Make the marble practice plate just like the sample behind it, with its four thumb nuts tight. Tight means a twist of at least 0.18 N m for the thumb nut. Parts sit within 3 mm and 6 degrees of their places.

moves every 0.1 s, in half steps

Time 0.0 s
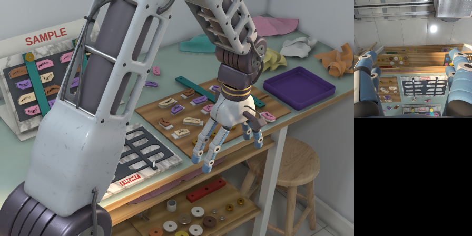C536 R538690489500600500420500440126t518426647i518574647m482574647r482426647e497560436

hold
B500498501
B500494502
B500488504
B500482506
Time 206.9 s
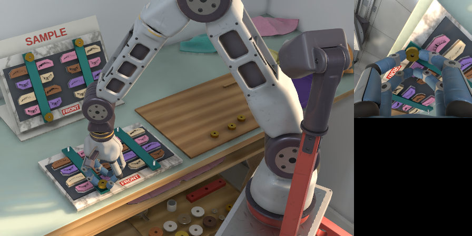C536 R467746525503600506408500539019t518482647i518517646m482506642r482494643e520607514

R514502487500628500500
R511502486500628500500
R507500482500628500500
R503500482500628500500
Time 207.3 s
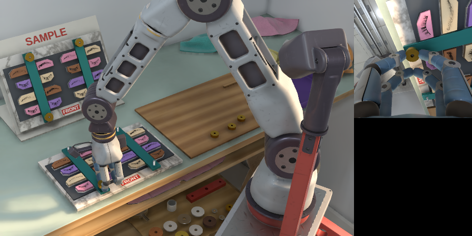C536 R469746522507600502472500596019t518482647i518517646m482506642r482494643e521607514

R499502482500628500500
R493502482500628498500
R489502482500626500500
R485500487500626500500
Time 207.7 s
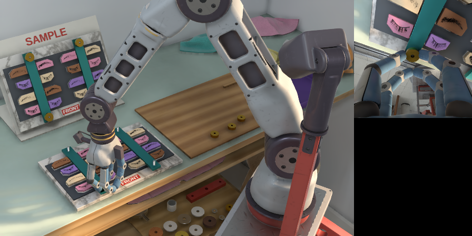C536 R468746519506600496556500583019t518482646i518517646m482506642r482494643e520607514

R484500491500628500500
R482502493500622500500t500507498i500489496m500497499r500503499
R482502497500604500500t500502500i500497500m500499500r500501500
R486500499500570500500t500499500i500500499m500501500r500499500
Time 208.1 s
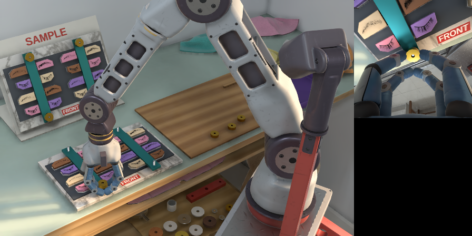C536 R466746517502600493597500522019t518483647i518518647m482507643r482494643e520607514

R496500502500514500500i500500499
R506500502500458502500t500499500m500501500r500499500
R512500504500414500500t500499500i500499500m500501500r500499500
R514498505500390500500t500496500i500502500m500504500r500496500
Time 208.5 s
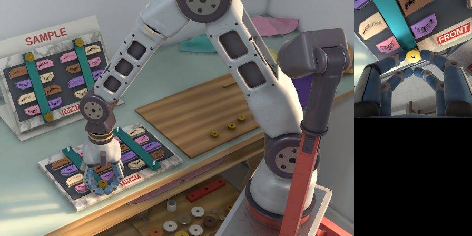C536 R466746517502600494595500531023t518481647i518520646m482508643r482492643e520607514

R514500509500380500500t500495500i500504501m500510502r500490502
R514498511498380500500t501497500i500505500m500511503r500488502
R513500514500380500500i500502500m500510503r500490502
R509498516500382500500r500494502
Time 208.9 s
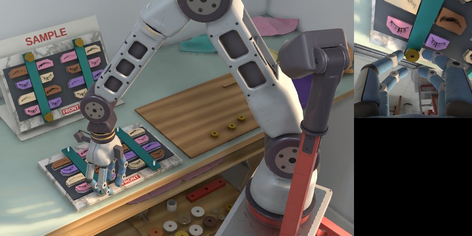C536 R469746519506600496550500587031t518477647i518524647m482517645r482482645e521607514

R505500516500380500500i500499500m500504501r500496501
R499500516500380500500
R495500516500380500500i500499500
R491500516500382500500
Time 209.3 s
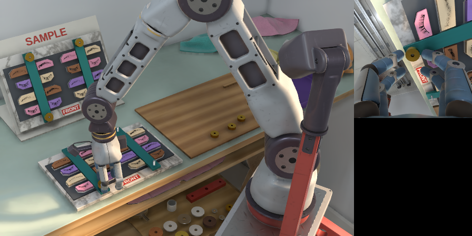C536 R469746523506600503460500591031t519477647i518524647m482522646r482477646e521607514

R489500514500382500500
R486500511500380500500
R484500507500380500500
R484500503500380500500
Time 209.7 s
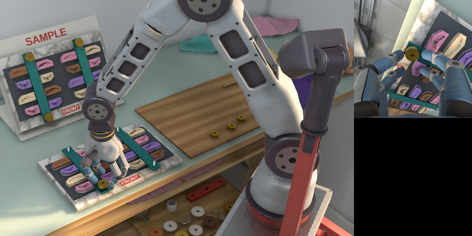C536 R467746525503600506409500541030t519477647i518523647m482522646r482477646e521607514

R484502499500380500500
R484502497500380500500
R486502495500382500500
R486500493500382500500
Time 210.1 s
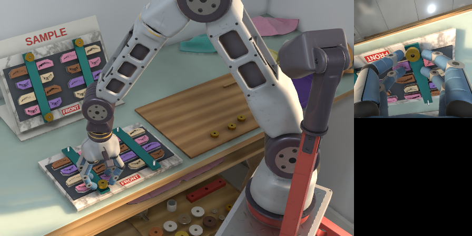C536 R463746525497600506413500451030t519477647i518523647m482522646r482477646e520607514

R488500490500384500500
R489498486500384500500
R493498486500386500500
R497500484500386500500
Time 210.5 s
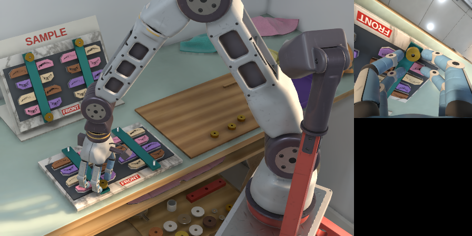C536 R461746522494600502475500403030t519477647i518523647m482522646r482477646e520607514

R499500486500386500500
R503500484498386500500
R505500486498384500500
R508502488500384500500t500502500i500498500m500499500r500501500
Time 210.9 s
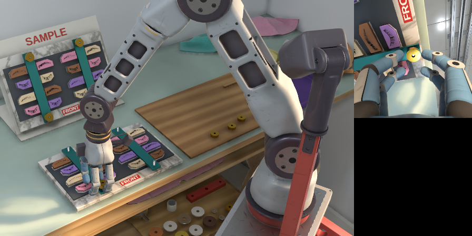C536 R461746519494600496552500414030t519477647i518523647m482522646r482477646e520607515

R510500490500398500500t500505500i500495500m500495500r500504500
R510500492500422500500t500506500i500495500
R506500496500454500500t500506500i500495500m500495500r500504500
Ri500499500m500496500r500504500
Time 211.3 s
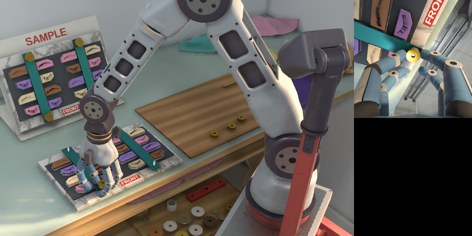C536 R463746518497600494588500453022t519482647i518520647m482518646r482480646e520607514

Rt500502499i500496499m500498500r500501500
Rt500505498i500490497m500494498r500506498
Rt500509496i500484494m500489495r500511495
R498500502500512500500t500511496i500483493m500488495r500512495
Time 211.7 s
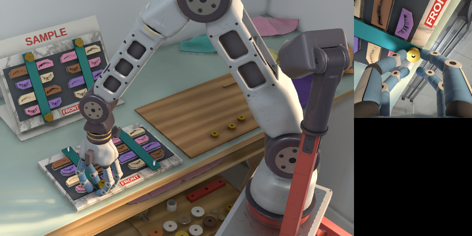C536 R463746517497600494590500456020t519483647i518519647m482511644r482487644e520607514

R496498502500534500500t500512496i500482494m500491497r500509497
R492498504500564500500i500483494
R490498506500594500500t500511496
R490498510500612500500m500497499r500503499
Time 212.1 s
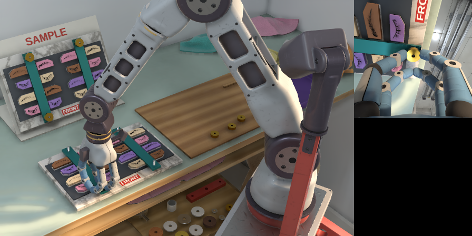C536 R462746518496600495572500431019t519484647i518519647m482506643r482493643e520607514

R493498514500618500500t500510496i500485494m500498499r500502499
R495498516500620500500t500509496i500486495m500499499r500501500
R499498518500620500500t500509497i500487496m500501500r500499500
R503498518502618500500i500488496
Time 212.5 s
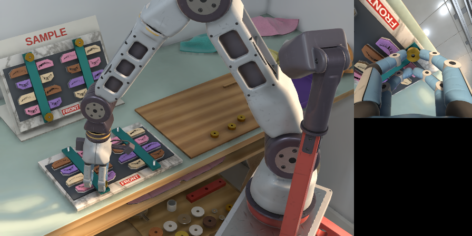C536 R461746522493600500489500401019t519483647i518518647m482507643r482492643e520607515

R507498516502616500500t500510496i500486495m500498499r500502499
R509500514500616500500
R510500512500618500500
R512498510500620500500m500499500r500501500
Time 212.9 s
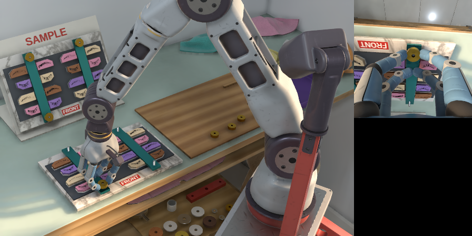C536 R462746525496600505420500440019t519484647i518519647m482506643r482492643e521607514

R514498505500620500500
R514498503500620500500t500511496i500484494m500497499r500503499
R514498499500620500500
R514498495500620500500
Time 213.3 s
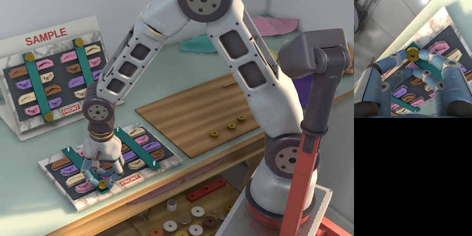C536 R466746525501600507402500519019t519483647i518518647m482506643r482493643e521607514

R514500493500620500500i500487495m500498499r500502499
R512500492500620500500t500510496m500499499r500501499
R510502490500620500500i500488496
R507502486500620500500m500499500
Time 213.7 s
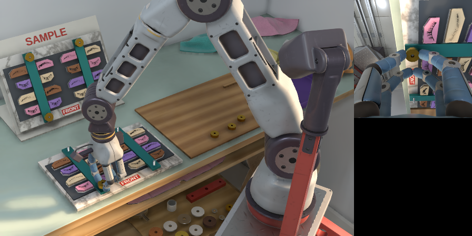C536 R468746523506600504448500585019t519482647i518517647m482506643r482492643e520607514

R503502484500620500500t500512496i500486495m500497499r500503499
R499500484500620500500t500513495i500485494m500496498
R497500484500620500500r500504499
R493500484500620500500
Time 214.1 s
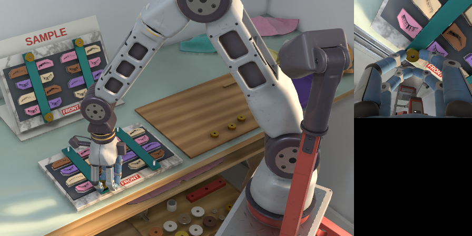C536 R469746520507600498528500596019t518483647i518517647m482506642r482493643e520607514

R491498484500620500500
R487498486500620500500
R486498491500620500500
R486498495500612500500t500507497i500490496m500498499r500502499
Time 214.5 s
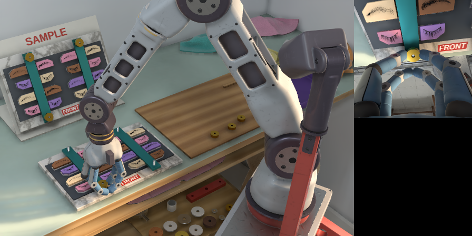C536 R467746517503600494590500544019t518483647i518518647m482506643r482493643e520607514

R488498496500594500500t500501500i500498500m500499500r500501500
R492500498500556500500t500499500i500499500m500501500r500499500
R500500500500502500500t500499500i500501500
R508500502500450500500t500499500m500501500r500499500
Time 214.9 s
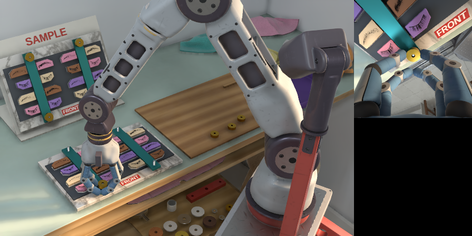C536 R465746517501600493600500505022t518482647i518520648m482507643r482492643e520607514

R512500504500410500500t500499500m500501500r500498500
R514502507500388500500t500496499i500503499m500504500r500496500
R514502511500382500500t500494499i500505499m500511502r500490502
R513502514498382500500m500512503r500489503
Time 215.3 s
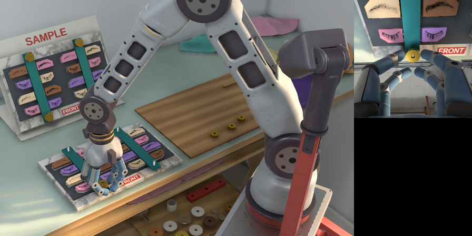C536 R468746518505600495573500568029t518478646i518523647m482511643r482488643e520607514

R509500514498380500500t500499500i500501500m500510503r500491503
R507500516500380500500i500499500r500494501
R503496516500380500500m500504501r500497501
R499496516500380500500i500499500
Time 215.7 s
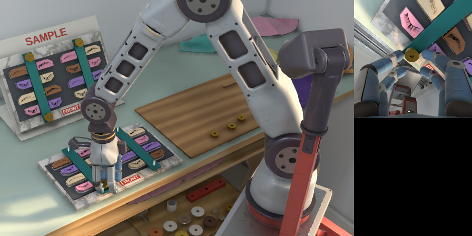C536 R469746521507600500498500600031t518476646i518524646m482521646r482478646e520607514

R495498514500380500500
R493502514500380500500r500499500
R490502512500382500500
R488502510500382500500
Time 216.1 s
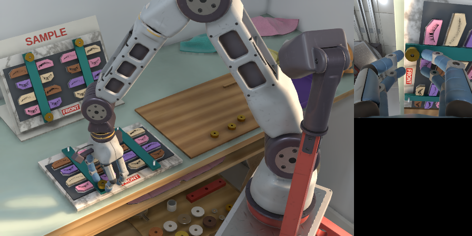C536 R468746525505600505425501566031t518477646i518523646m482523646r482477647e520607514

R484500507500380500500
R484500505500380500500
R484500503500380500500
R484498499500380500500
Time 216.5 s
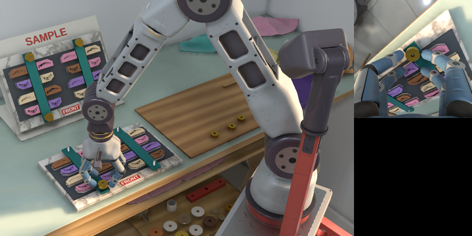C536 R464746526500600507401500488031t518477646i518523646m482523646r482477647e520607514

R484498495500380500500
R486498491500382500500
R490500488500384500500
R493498486498386500500
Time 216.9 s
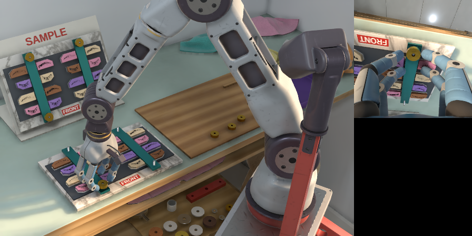C536 R461746524495600505441501419031t518477646i518523646m482523646r482477647e521607514

R497498486498386500500
R499500486500386500500
R501500484500386500500
R503500484500386500500
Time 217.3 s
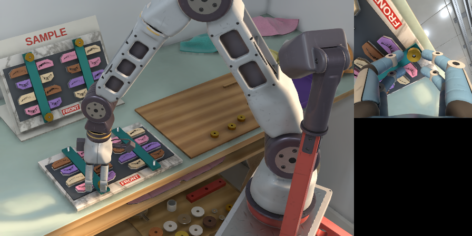C536 R461746521493600499516500401031t518477646i518523646m482523646r482477647e521607514

R505500486500384500500
R507502486500384500500t500501500i500499500m500499500r500502500
R508502488500400500500t500504500i500495500m500495500r500505500
R506502492498424500500
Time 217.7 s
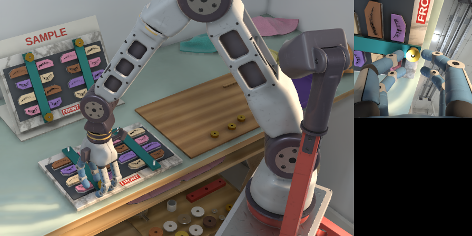C536 R462746518496600495580500440028t518478646i518522646m482521647r482479647e521607514

R504502496498458500500t500504500i500495500m500495500r500505500
R502500500500484500500t500504500i500499500m500496500r500505500
Rt500502500i500500499
Rt500503499i500494498m500495498r500504498
